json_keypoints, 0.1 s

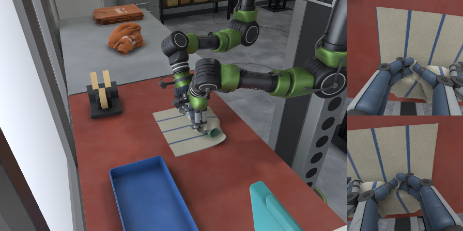R 420 -64 43, 0 -2 -100, -1 -100 2, 0, tips 0 -19 143, 12 -9 141, -12 -9 141. L 422 61 44, 0 2 -100, -1 -100 -2, 0, tips 0 20 142, 12 9 141, -12 10 141. Base. Camera 752 764 635, -27 -77 -57, -93 36 -4
{"right": {"points": [420.4, -62.6, 163.2, 420.5, -54.4, 43.0, 420.4, -74.4, 43.3], "thumb": [0.0, -19.4, 142.6], "index": [11.5, -9.2, 141.4], "middle": [-11.5, -8.7, 141.1]}, "left": {"points": [421.8, 59.6, 164.2, 422.1, 51.5, 44.1, 422.4, 71.5, 44.4], "thumb": [0.0, 19.9, 142.2], "index": [11.5, 9.2, 141.4], "middle": [-11.5, 9.7, 140.6]}, "base": [0.0, 0.0, 0.000]}

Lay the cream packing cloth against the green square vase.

{"right": {"points": [399.7, -62.0, 157.7, 399.7, -54.4, 37.6, 399.5, -74.4, 37.9], "thumb": [0.0, 4.1, 131.4], "index": [11.5, -22.2, 132.3], "middle": [-11.5, -22.4, 132.7]}, "left": {"points": [401.4, 59.8, 157.7, 401.5, 52.6, 37.5, 401.8, 72.6, 38.0], "thumb": [0.0, -3.0, 131.6], "index": [11.5, 22.2, 132.5], "middle": [-11.5, 22.1, 132.7]}, "base": [0.2, 0.0, 0.000]}
